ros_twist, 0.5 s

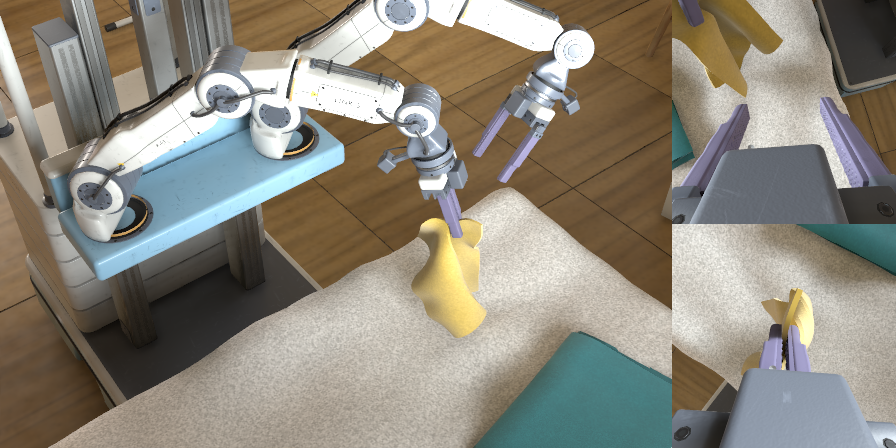R 720 244 244, 23 19 -95, 54 -84 -4, 4. L 641 394 260, -10 -57 -82, -99 17 0, 71. Camera 1542 -550 1322, -61 41 -68, 58 81 -4

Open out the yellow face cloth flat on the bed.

right_twist: {linear: {x: -0.063, y: -0.062, z: 0.065}, angular: {x: -0.04, y: 0.09, z: -0.69}}
right_gripper: {position: 0.000}
left_twist: {linear: {x: 0.000, y: 0.000, z: 0.000}, angular: {x: 0.00, y: 0.00, z: 0.00}}
left_gripper: {position: 0.071}
